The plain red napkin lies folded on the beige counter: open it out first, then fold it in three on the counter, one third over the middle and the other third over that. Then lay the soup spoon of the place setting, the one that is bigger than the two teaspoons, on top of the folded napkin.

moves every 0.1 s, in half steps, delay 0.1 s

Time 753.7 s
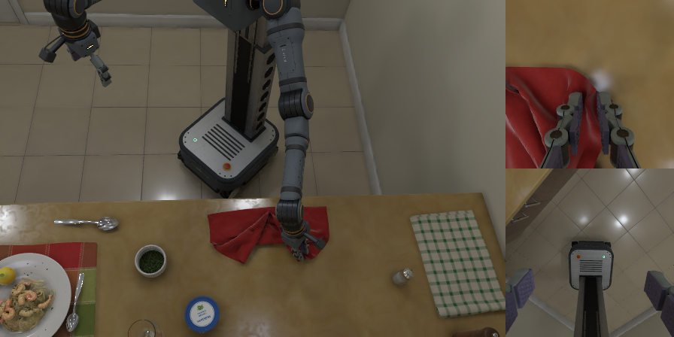C563 R414722428500600500425500566106e436692502 L565818340531592477440500420011e553755435

L507500515500500500495
hold
hold
L501500506
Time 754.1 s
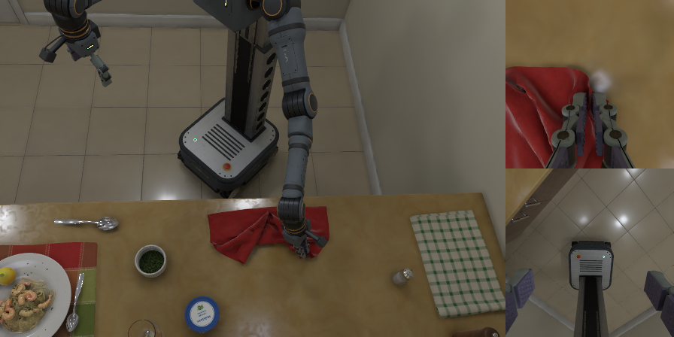C563 R414722428500600500425500566106e436692502 L566818342531592476440500420006e556756436

hold
hold
hold
hold
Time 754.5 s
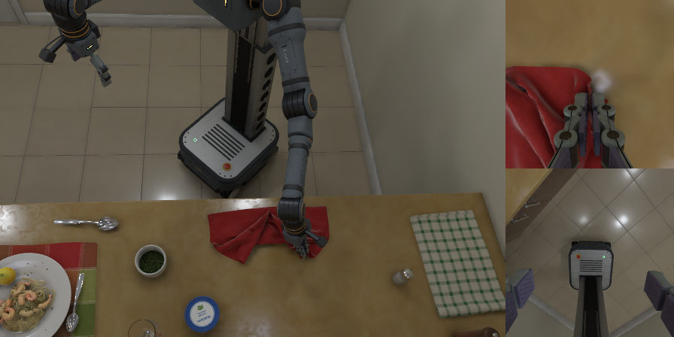C563 R414722428500600500425500566106e436692502 L566818342531592477440500420003e556756436

hold
hold
hold
hold
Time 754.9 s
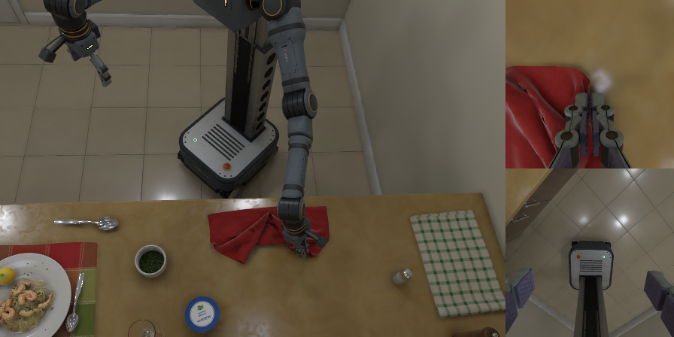C563 R414722428500600500425500566106e436692502 L566818342531592477440500420003e556756436

hold
hold
hold
hold
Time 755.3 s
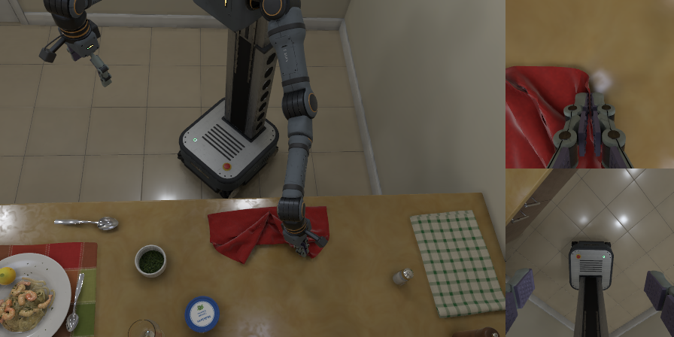C563 R414722428500600500425500566106e436692502 L566818342531592477440500420003e556756436

hold
hold
hold
hold
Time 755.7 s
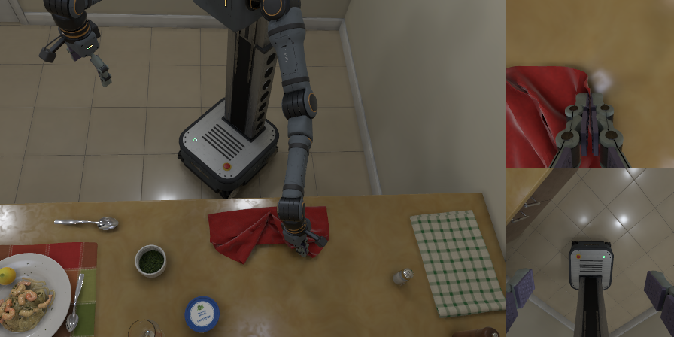C563 R414722428500600500425500566106e436692502 L566818342531592477440500420003e556756436

hold
hold
hold
hold
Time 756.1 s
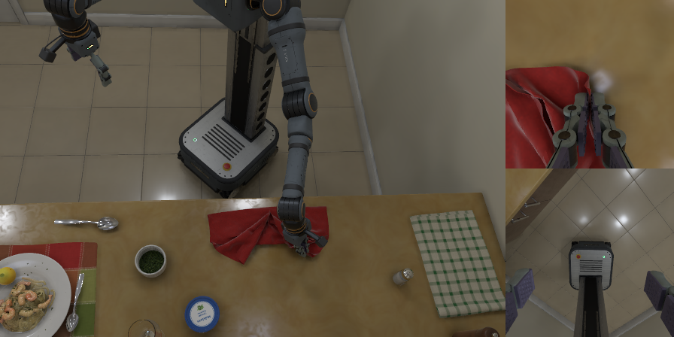C563 R414722428500600500425500566106e436692502 L566818342531592477440500420004e556756436

hold
hold
hold
hold
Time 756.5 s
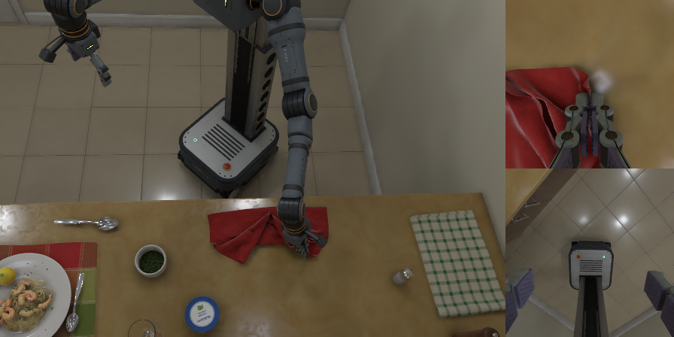C563 R414722428500600500425500566106e436692502 L566818342531592477440500420003e556756436

hold
L501500504
hold
hold
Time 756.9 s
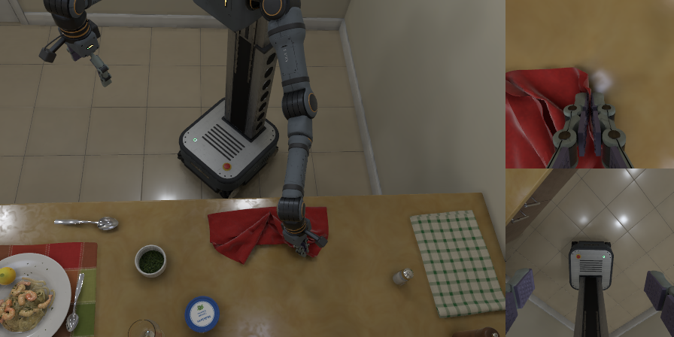C563 R414722428500600500425500566106e436692502 L566818342531592477440500420003e556756436

hold
hold
hold
hold
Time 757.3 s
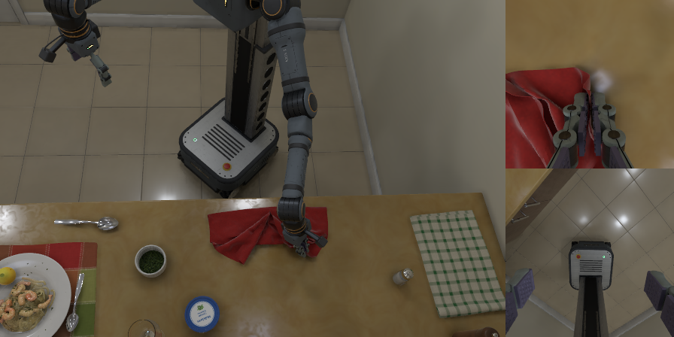C563 R414722428500600500425500566106e436692502 L566818342531592477440500420003e556756436

hold
hold
hold
hold
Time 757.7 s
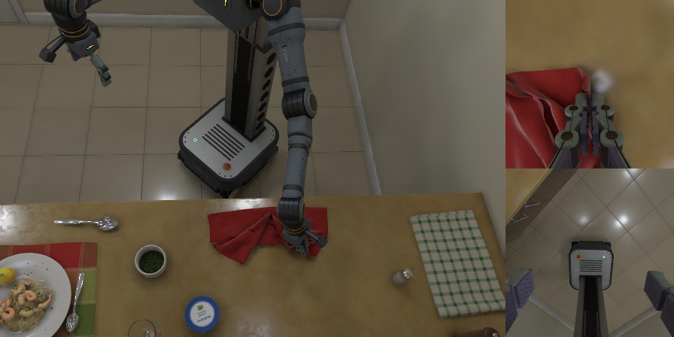C563 R414722428500600500425500566106e436692502 L566818342531592477440500420003e556756436

hold
hold
hold
hold
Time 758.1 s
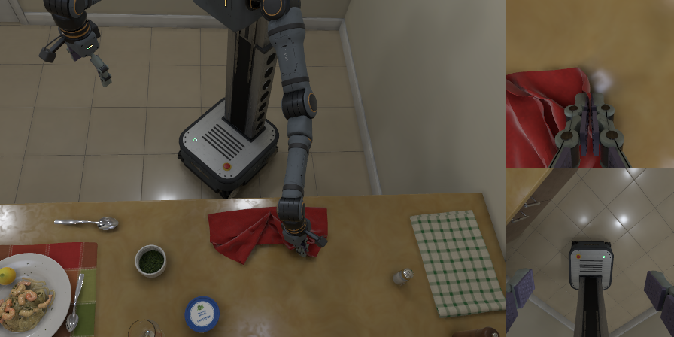C563 R414722428500600500425500566106e436692502 L566818342531592477440500420003e556756436

hold
hold
hold
hold
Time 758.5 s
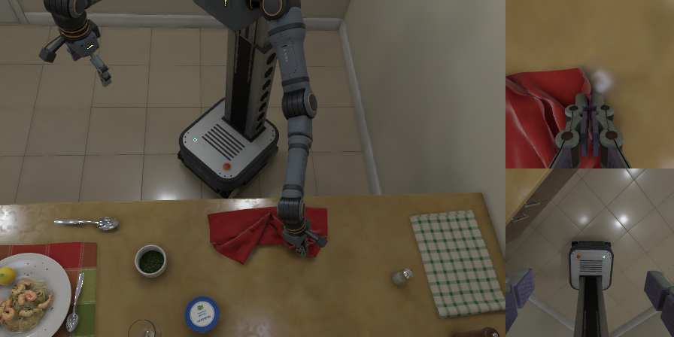C563 R414722428500600500425500566106e436692502 L566818342531592477440500420003e556756436

hold
hold
hold
hold
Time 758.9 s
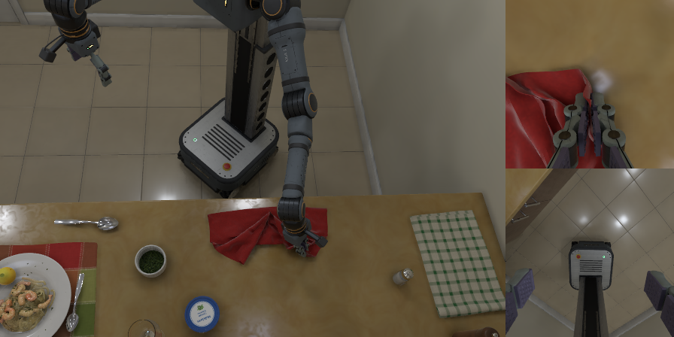C563 R414722428500600500425500566106e436692502 L566818342531592477440500420003e556756436

hold
hold
hold
hold
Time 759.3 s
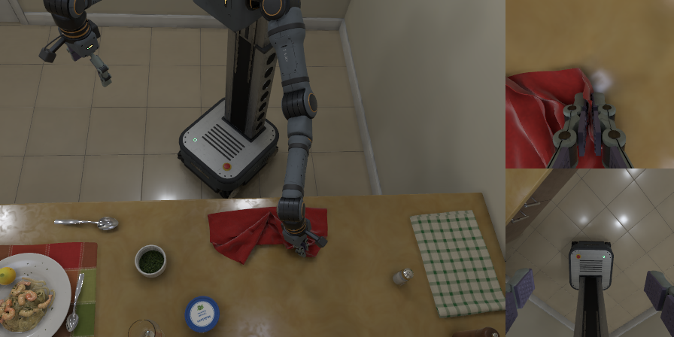C563 R414722428500600500425500566106e436692502 L566818342531592477440500420003e556756436

L501494506
L502488508
L504478511
L507468515
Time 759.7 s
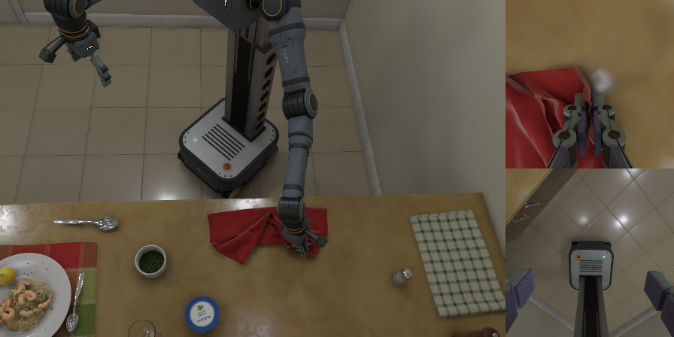C563 R414722428500600500425500566106e436692502 L566818342531592477440500420003e557756436

L510460522502498500500
L511456526502494502500
L512456532506492501500
L515456534506490501500
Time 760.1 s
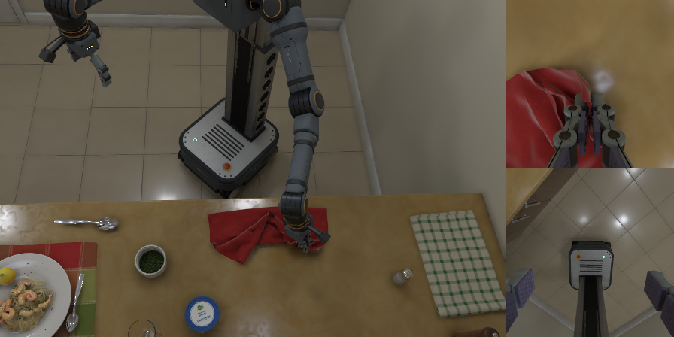C563 R414722428500600500425500566106e436692502 L567813345531592478441500419003e562756438

L517460537506490499500
L520464539508488498500
L523466544508486498500
L523468546508484498500
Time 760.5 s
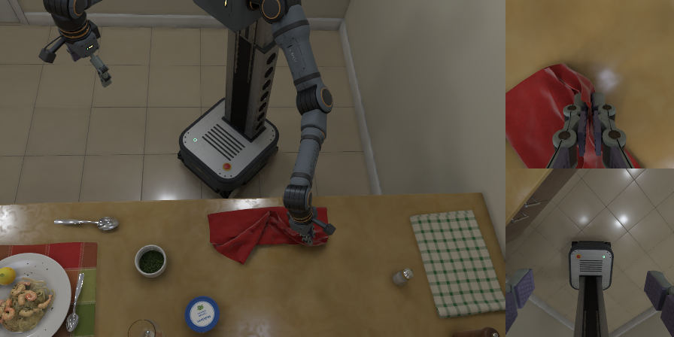C563 R414722428500600500425500566106e436692502 L570807349533593482446503416004e567755440

L524474548507484497500
L524480550509484496500
L524492550510484498500
L524500548508482498500
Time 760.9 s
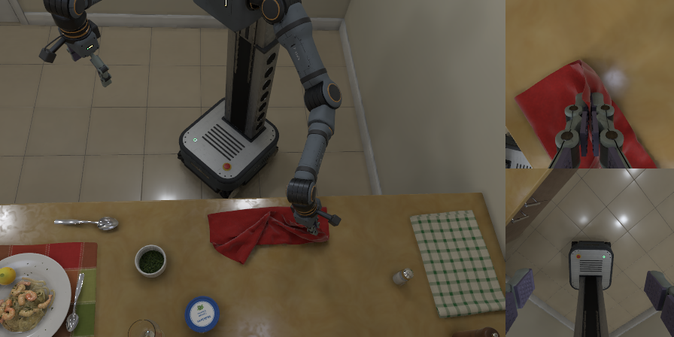C563 R414722428500600500425500566106e436692502 L573804356535593489453507412002e573752441

L524512548508482498500
L522518549506482499500
L521524547506482499500
L519526545504484499500
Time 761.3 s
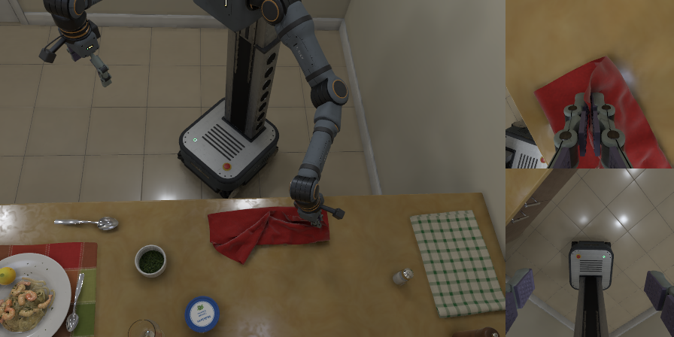C563 R414722428500600500425500566106e436692502 L576806362537593495461511409002e578750443

L518530541504484501500
L518532539504486501500
L515532536504488501500
L513528534502490500500
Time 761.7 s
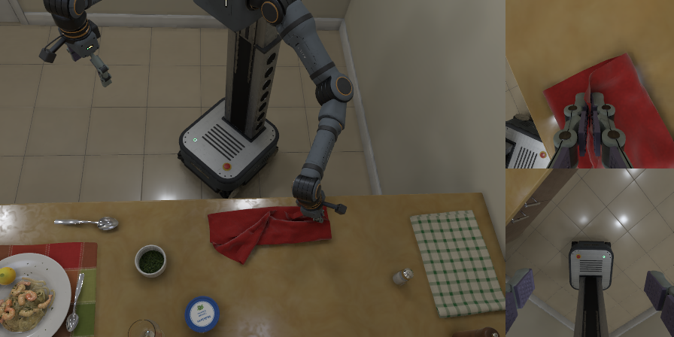C563 R414722428500600500425500566106e436692502 L579811368537593500468513406002e581749445

L510522529502492500500
L508514523
L507508515
hold
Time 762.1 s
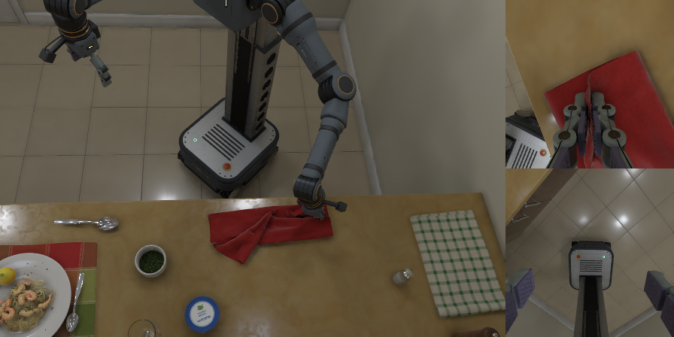C563 R414722428500600500425500566106e436692502 L580815371537593503472514405003e583748447

hold
hold
hold
hold
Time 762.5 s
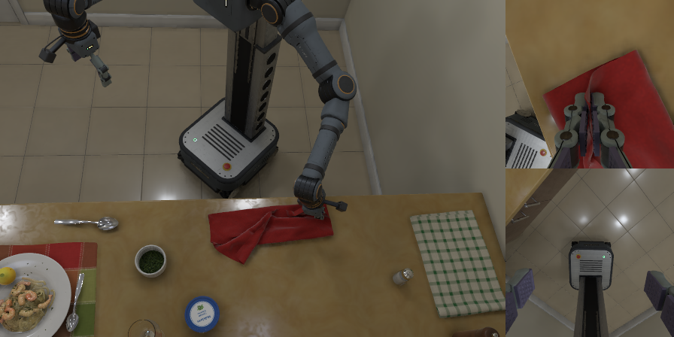C563 R414722428500600500425500566106e436692502 L581815372537593503472514405002e584748447

hold
hold
L499496506
L499496506
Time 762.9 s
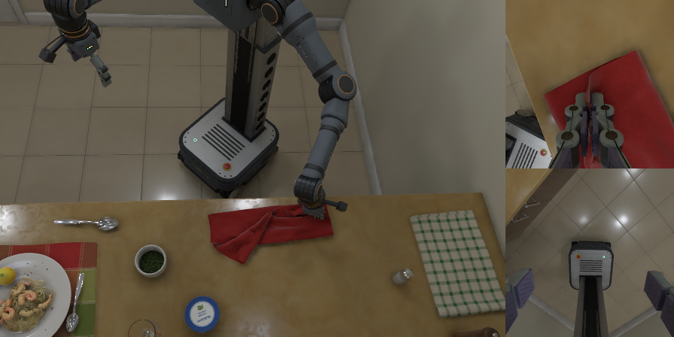C563 R414722428500600500425500566106e436692502 L581815372537593503472514405003e584748447

hold
hold
L501496506
hold
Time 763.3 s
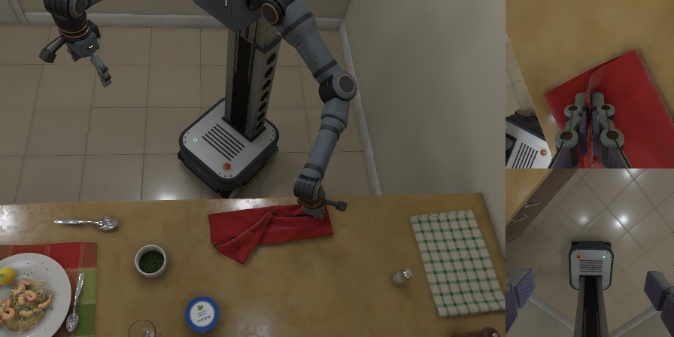C563 R414722428500600500425500566106e436692502 L581815372537593503472514405002e584748447

hold
hold
hold
hold
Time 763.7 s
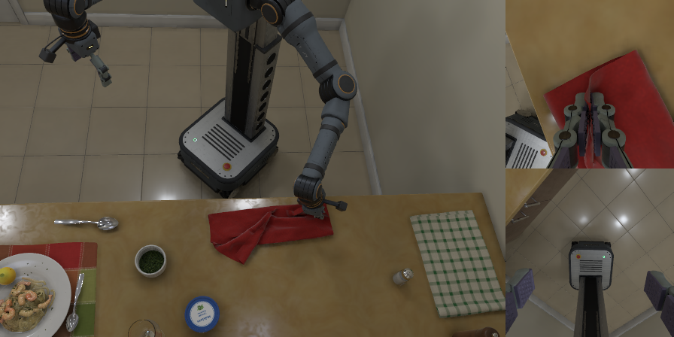C563 R414722428500600500425500566106e436692502 L581815372537593503472514405003e584748447

hold
hold
hold
hold
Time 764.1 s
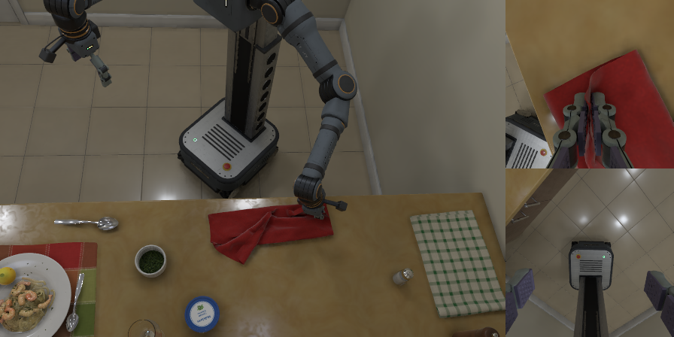C563 R414722428500600500425500566106e436692502 L581815372537593503472514405003e584748447

hold
hold
hold
hold
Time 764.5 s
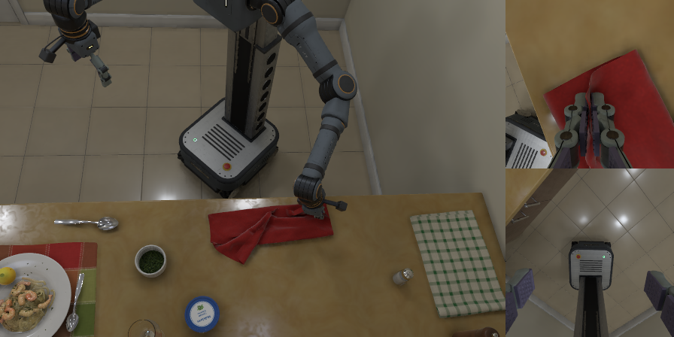C563 R414722428500600500425500566106e436692502 L581815372537593503472514405002e584748447

hold
hold
hold
hold
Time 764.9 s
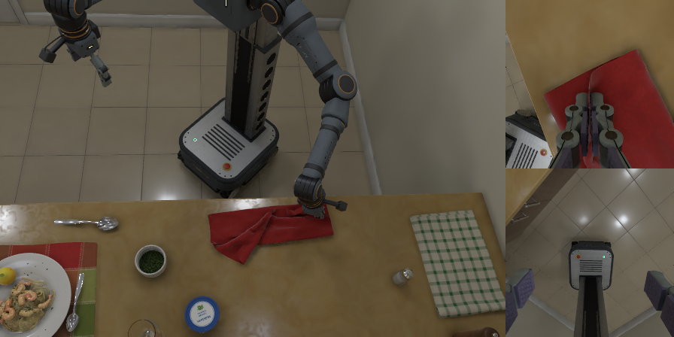C563 R414722428500600500425500566106e436692502 L581815372537593503472514405003e584748447

hold
hold
hold
hold
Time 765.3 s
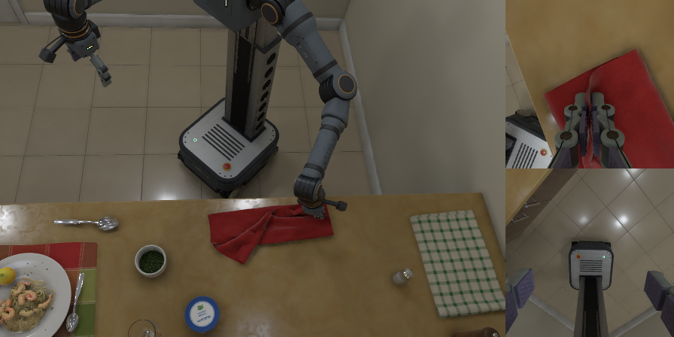C563 R414722428500600500425500566106e436692502 L581815372537593503472514405002e584748447

hold
hold
hold
hold
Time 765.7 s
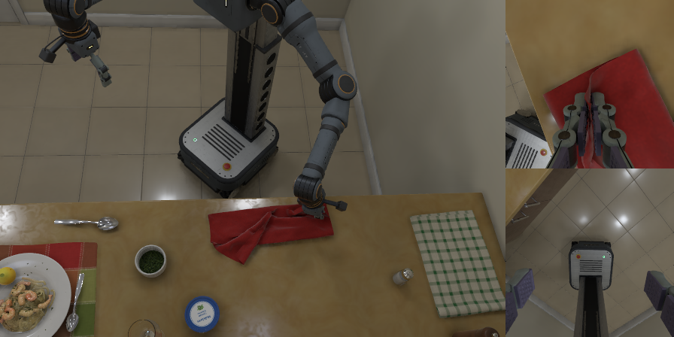C563 R414722428500600500425500566106e436692502 L581815372537593503472514405004e584748447

hold
hold
hold
hold
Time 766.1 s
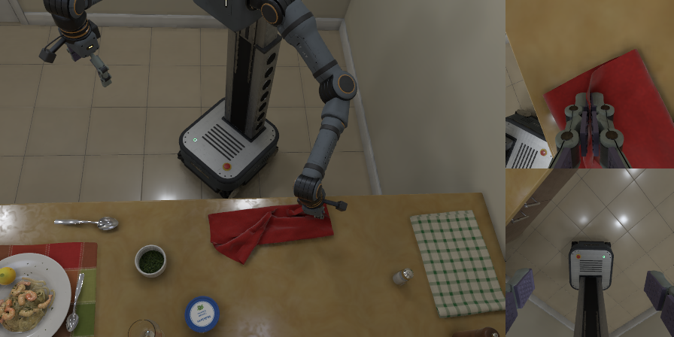C563 R414722428500600500425500566106e436692502 L581815372537593503472514405002e584748447

hold
hold
hold
hold
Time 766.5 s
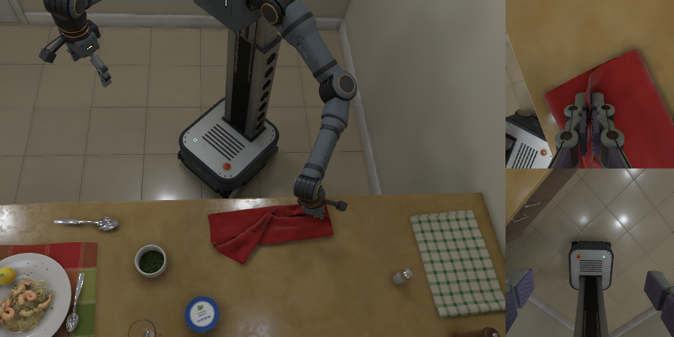C563 R414722428500600500425500566106e436692502 L581815372537593503472514405002e584748447

hold
hold
hold
hold
